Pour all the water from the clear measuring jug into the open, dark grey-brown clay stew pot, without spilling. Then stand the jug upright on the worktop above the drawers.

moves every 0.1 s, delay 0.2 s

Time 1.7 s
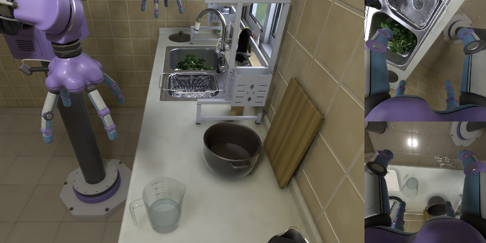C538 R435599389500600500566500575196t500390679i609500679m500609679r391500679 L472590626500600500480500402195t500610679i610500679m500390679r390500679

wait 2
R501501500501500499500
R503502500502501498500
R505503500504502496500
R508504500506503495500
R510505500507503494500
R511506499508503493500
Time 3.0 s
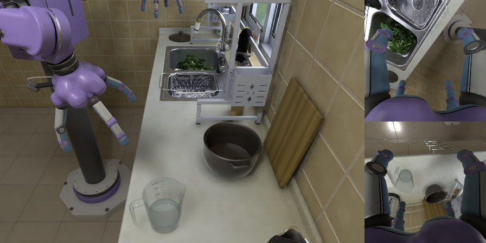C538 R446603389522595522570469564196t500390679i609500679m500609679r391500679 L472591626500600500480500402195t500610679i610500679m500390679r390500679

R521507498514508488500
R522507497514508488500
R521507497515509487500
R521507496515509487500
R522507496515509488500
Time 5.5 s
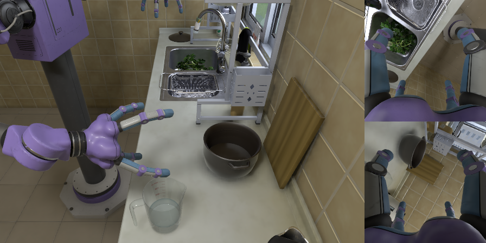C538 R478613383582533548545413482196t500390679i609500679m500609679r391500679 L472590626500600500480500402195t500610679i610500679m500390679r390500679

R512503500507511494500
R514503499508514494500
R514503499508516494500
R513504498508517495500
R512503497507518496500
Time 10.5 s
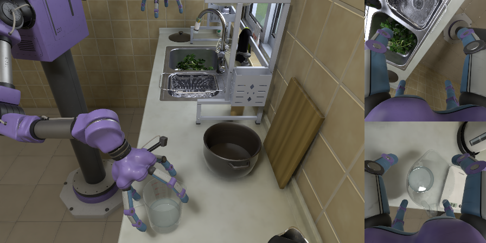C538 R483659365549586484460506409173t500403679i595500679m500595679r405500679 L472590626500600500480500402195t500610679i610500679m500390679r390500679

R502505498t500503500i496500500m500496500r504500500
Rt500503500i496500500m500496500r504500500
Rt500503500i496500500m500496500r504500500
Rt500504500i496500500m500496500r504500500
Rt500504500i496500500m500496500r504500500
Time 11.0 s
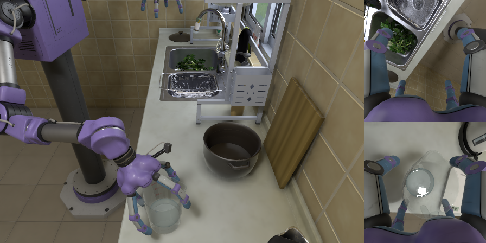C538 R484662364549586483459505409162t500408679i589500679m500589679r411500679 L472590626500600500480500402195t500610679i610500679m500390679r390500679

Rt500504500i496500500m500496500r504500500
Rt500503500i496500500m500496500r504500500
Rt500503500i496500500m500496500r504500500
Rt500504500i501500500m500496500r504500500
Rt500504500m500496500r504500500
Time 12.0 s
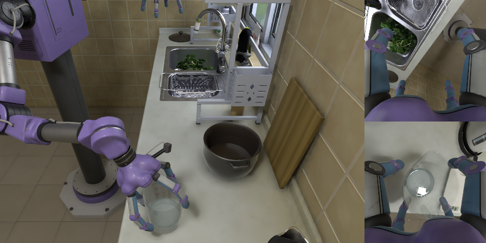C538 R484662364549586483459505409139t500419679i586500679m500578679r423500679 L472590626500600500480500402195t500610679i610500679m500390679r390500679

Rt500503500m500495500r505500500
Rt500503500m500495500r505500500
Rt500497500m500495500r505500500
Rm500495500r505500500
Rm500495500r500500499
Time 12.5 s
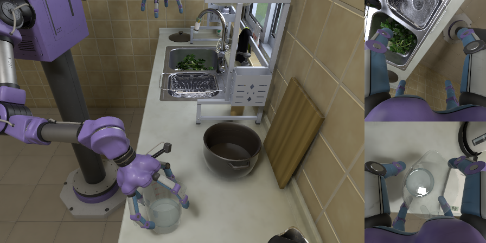C538 R484662364549586483459505409128t500423679i586500679m500570679r429500679 L472590626500600500480500402195t500610679i610500679m500390679r390500679

Rm500495500r499500500
Rm500495500
Rm500495500
Rm500495500
Rt500504500i496500500m500496499r505500500
Rt500514499i482500500m500484496r518500497
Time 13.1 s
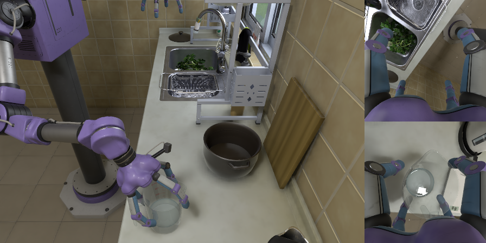C538 R484662364549586483459505409125t500419679i586500679m500563679r429500679 L472590626500600500480500402195t500610679i610500679m500390679r390500679

Rt500524498i467500498m500470492r532500494
Rt500527496i458500495m500462487r540501489
Ri465501496m499467489
R501499500i467500496
R501496500
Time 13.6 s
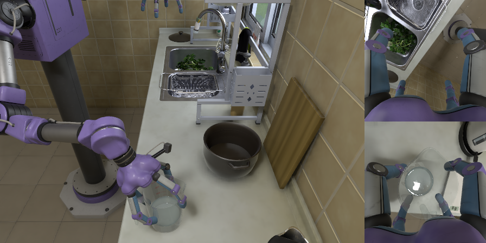C538 R484662364548586483459505409106t500431679i575500679m500556677r434498678 L472590626500600500480500402195t500610679i610500679m500390679r390500679

R500491500r538502490
R500483500
R500478500
R500480500
R499486500
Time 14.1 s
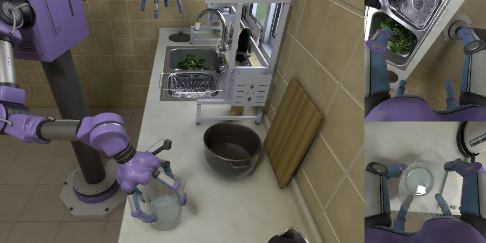C538 R484656364549586483459505409106t500431679i575500679m500556677r434498678 L472590626500600500480500402195t500610679i610500679m500390679r390500679

hold
hold
R500499500
hold
R500497501
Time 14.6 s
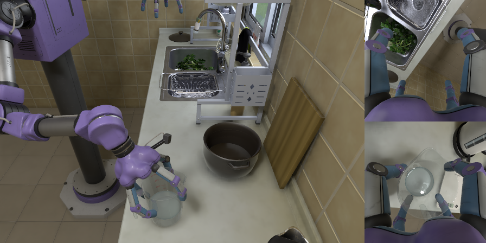C538 R484653364549586483459505409106t500431679i575500679m500556677r434498678 L472590626500600500480500402195t500610679i610500679m500390679r390500679

R500494501i468498496
R500488500
R501479500500499500500
R505470501500497501500
R513463505501492502500
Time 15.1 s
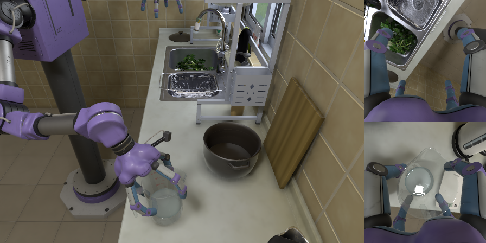C538 R484649364549586483460505409106t500431679i575499679m500556677r434499678 L472590626500600500480500402195t500610679i610500679m500390679r390500679

R522462509502487503500
R530466514501483503500
R535473518500482502500
R540480522500481501500
R543486524499482501500
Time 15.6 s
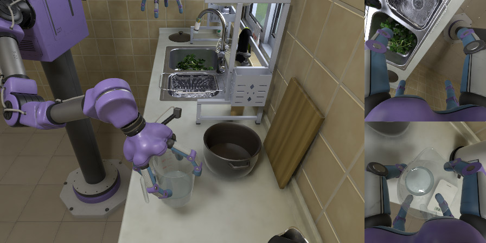C538 R497632370547588496483505402106t500431679i575499679m500556677r434499678 L472590626500600500480500402195t500610679i610500679m500390679r390500679

R543491526496483502500
R542494526493484502500m498468489r537501490
R538496523490485503500
R534497520487486504500
R529498519486488504500
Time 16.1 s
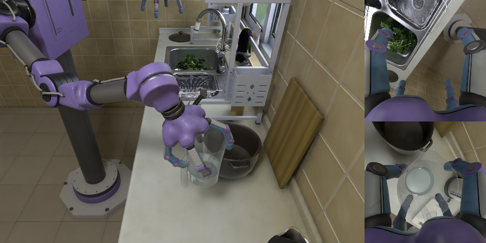C538 R519628383543590504515497401106t500431679i575499679m500556677r434498678 L472590626500600501480501402195t500610679i610500679m500390679r390500679

R525498517485489503500
R521498514485491503500
R518498512484494502500
R514499511484496502500
R510500509484497502500
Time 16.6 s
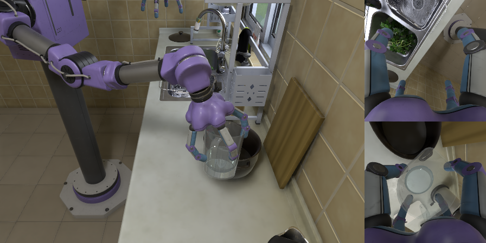C538 R531627391537592488535474410106t500430679i575499679m500556677r434498678 L472590626500600500480500402195t500610679i610500679m500390679r390500679

R508499507484497501500
R506499506485497501500
R504500504487498501500i468497496
R502501503489499501500
R500500502492499500500
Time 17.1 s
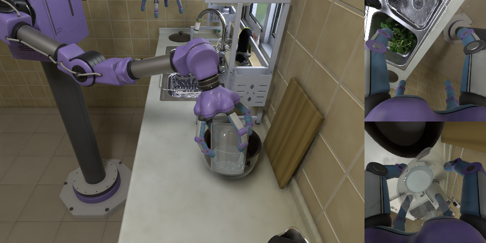C538 R536628394534587464542452423106t500430679i575499679m500555677r434498678 L472590626500600500480500402195t500610679i610500679m500390679r390500679

R500499502495499500500
hold
hold
hold
R500499500498500500500
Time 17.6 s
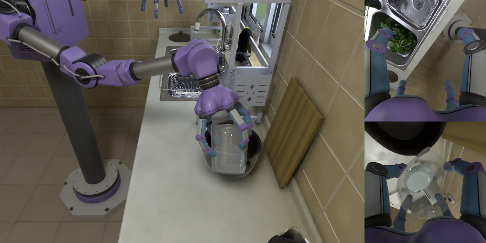C538 R536628394535585459543447427106t500430679i575499679m500555677r434498678 L472590626500600500480500402195t500610679i610500679m500390679r390500679

R500500501496501500500
R501502503493501501500
R501502503490501501500
R501502503489501501500t499523496i469498497m498470490
R500501503490501501500
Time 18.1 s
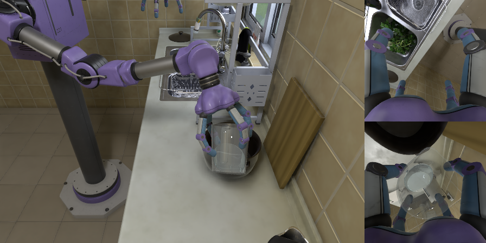C538 R536629395533580450542440432106t500430679i575498679m500555677r434498678 L472590626500600500480500402195t500610679i610500679m500390679r390500679

R501500503492500501500
R500500502493500501500
R500500502495500500500
R500499502496500500500
R500499501496500500500r538501489
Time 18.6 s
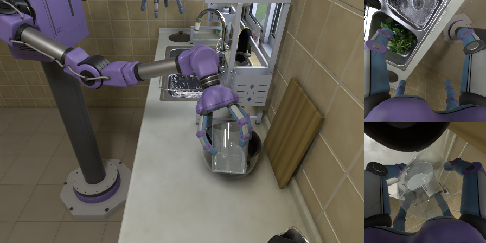C538 R536629395532574441543433439106t500430679i575498679m500555677r434498678 L472590626500600500480500402195t500610679i610500679m500390679r390500679

R500499502497500500500
R500499502497500500500
R500499502497501500500
R500500502497500500500
R500499502497500500500
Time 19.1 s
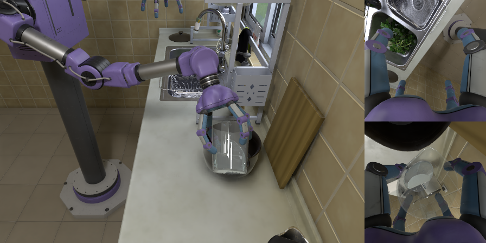C538 R537629396531571437543430443106t500430679i575498679m500555677r434498678 L472590626500600500480500402195t500610679i610500679m500390679r390500679

R499499501497500501500
R500499502497500501500
R500499502496500500500
R500499502496500500500
R500499502496500500500
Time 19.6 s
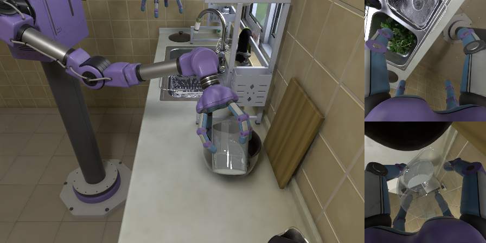C538 R537629397531568433544428447106t500430679i575498679m500555677r434498678 L472590626500600500480500402195t500610679i610500679m500390679r390500679

R500498502497500500500
R500498502497500500500t499523496i470497497
R500498502496500501500
R500499503496500501500
R500499503496500500500
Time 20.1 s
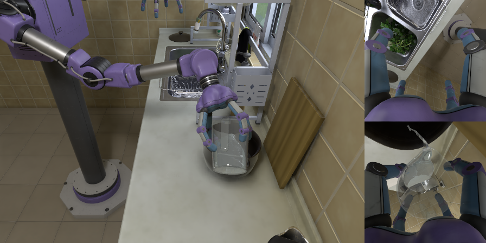C538 R537629397530564429544425451106t500430679i575498679m500555677r434498678 L472590626500600500480500402195t500610679i610500679m500390679r390500679

R500499502496500500500
R500499502496500500500
R500499503496500500500
R500498503495500501500
R500498503495500501500
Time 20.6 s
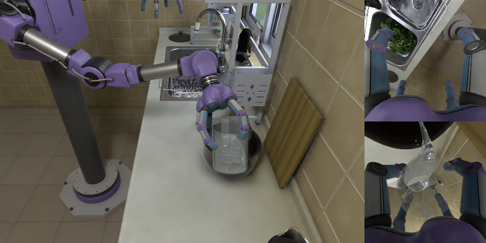C538 R537629398530559425544422456106t500430679i575498679m500555677r434498678 L472590626500600500480500402195t500610679i610500679m500390679r390500679

R500498504495500500500
R500498504495500500500
R500498504494500501500
R500498504493500501500
R500498505492500500500
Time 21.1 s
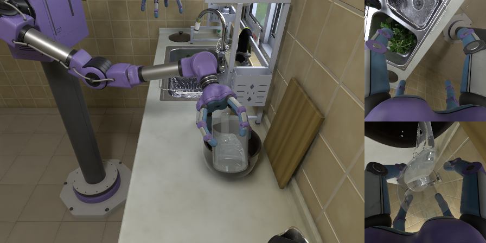C538 R537628400529553420546419463106t500430679i575498679m500555677r434498678 L472590626500600500480500402195t500610679i610500679m500390679r390500679

R501496507491500500500i471498497m498471491r539501489
R500495508491500501500
R501494509490500501500
R501495509489500501500
R501495509489500501500
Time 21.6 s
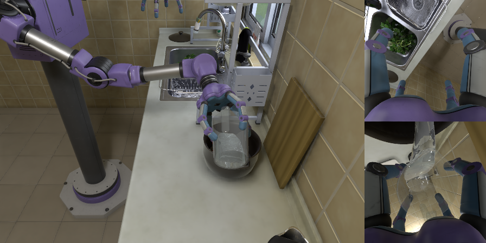C538 R537625403529538412547415478106t500430679i575498679m501555678r435498678 L472590626500600500480500402195t500610679i610500679m500390679r390500679

R500494509489500501500
R501494510488500501500
R501494510488500501500
R501494510489500501500
R500494510490500501500
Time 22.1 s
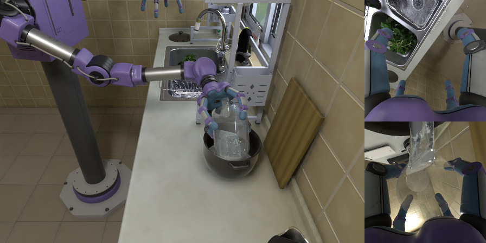C538 R538622408528522407549413494106t500430679i575498679m501555678r435498678 L472590626500600500480500402195t500610679i610500679m500390679r390500679

R500495508491500501500t499524495m497471491r539500488
R501497506492500501500
R501498506492500501500
R501498506492500501500
R500498506493500500500
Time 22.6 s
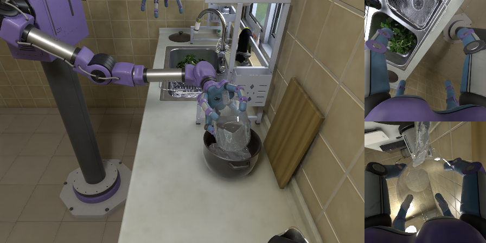C538 R538619412528507404551414508106t500430679i575498679m501555678r435498678 L472590626500600500480500402195t500610679i610500679m500390679r390500679

R500498505494500500500
R501499505495500501500
R501499504495500500500
R500499503496500500500
hold
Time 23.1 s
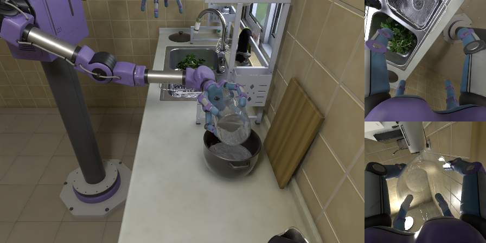C538 R539618414528497404551416517106t500430679i575498679m501555678r435498678 L472590626500600500480500402195t500610679i610500679m500390679r390500679

R500500501498500501500
hold
hold
Rt499524495i472498497r540499488
hold
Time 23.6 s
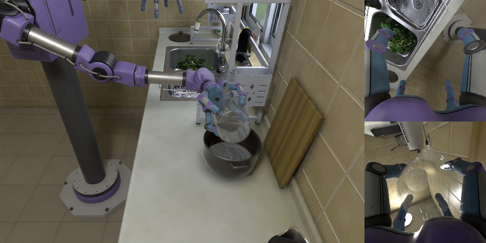C538 R539618415528494404552417520106t500430679i575498679m501555678r435498678 L472590626500600500480500402195t500610679i610500679m500390679r390500679

hold
hold
hold
hold
hold
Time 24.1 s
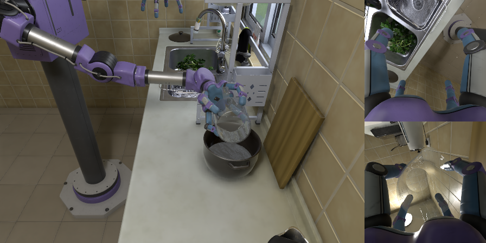C538 R539618415528494404552417520106t500430678i575498679m501555678r435498678 L472590626500600500480500402195t500610679i610500679m500390679r390500679

R500500498502500499500
R499502496504500499500
R499504492509500499500
R499506489513500499500
R499506486516500499500
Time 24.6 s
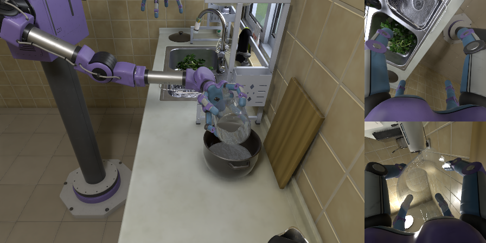C538 R538619413528501404551415514106t500430678i575498679m501555678r435498678 L472590626500600500480500402195t500610679i610500679m500390679r390500679

R498509485518500499500
R497509485519499498500
R497508485519499498500
R498508485519500499500
R499506485519500499500
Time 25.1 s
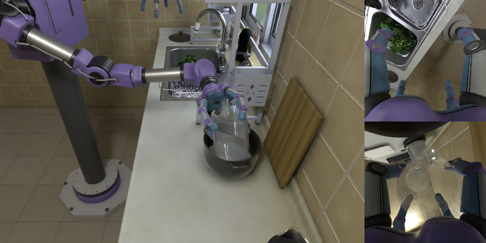C538 R537625406529530409548413486106t500430678i575498679m501555678r435498678 L472590626500600500480500402195t500610679i610500679m500390679r390500679

R499506487520499499500
R498504487520500498500
R499502487519500498500
R499501488519500498500
R498500489519500499500
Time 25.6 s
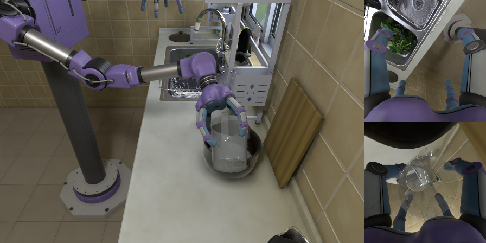C538 R537629399531559425545422457106t500430678i575498679m501555678r435498678 L472590626500600500480500402195t500610679i610500679m500390679r390500679

R499497490520500499500t499524495i473497498m496472491r541499487
R499496492520500499500
R499494493520500498500
R498494494519500498500
R498494495519501498500
